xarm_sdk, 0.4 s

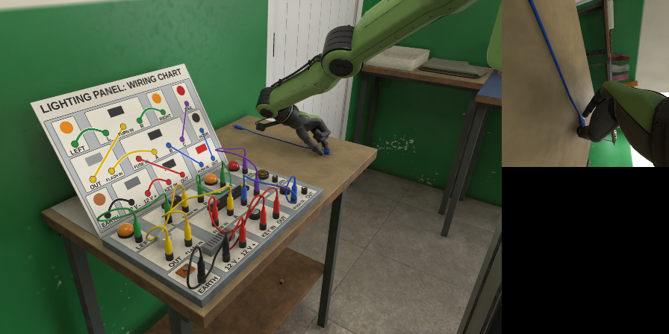R 200 -554 832, -52 48 -71, -68 -73 0, 10, tips 14 29 124, 15 65 126, 7 43 74, -10 41 66. Camera 521 481 1332, -9 -88 -47, -100 10 1
arm.set_servo_cartesian([200.3, -553.6, 832.4, 179.6, 45.1, -43.2])
arm.set_gripper_position(87)
arm.move_thumb(14.3, 29.4, 124.2)
arm.move_index(14.8, 65.3, 125.8)
arm.move_middle(6.6, 43.2, 73.9)
arm.move_ring(-10.0, 40.5, 65.7)

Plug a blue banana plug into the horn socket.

arm.set_servo_cartesian([200.4, -553.5, 830.0, 179.9, 45.1, -42.8])
arm.set_gripper_position(0)
arm.move_thumb(14.9, 34.8, 124.2)
arm.move_index(15.9, 56.1, 125.2)
arm.move_middle(6.6, 43.2, 74.0)
arm.move_ring(-10.1, 41.3, 64.9)
